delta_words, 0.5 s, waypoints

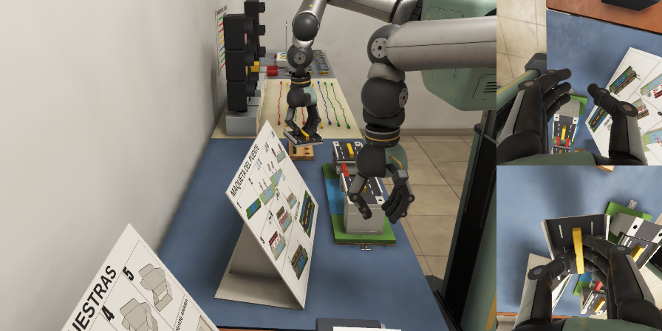R 156 460 1222, 6 100 2, 96 -6 26, 6, tips 0 -13 145, 23 11 147, 0 11 147, -23 11 146. L 242 434 696, 6 100 0, -100 6 -2, 25, tips 0 22 145, 23 -21 147, 0 -21 147, -23 -21 147. Base. Camera 636, -1 43 90, 100 3 0

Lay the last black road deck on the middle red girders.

R right 116 up 2 near 121 cw 19 close 6t500520490i500489495m500488495r500490496 L right 0 open 1t500501500i500500501m500500500r500500500 B500500500
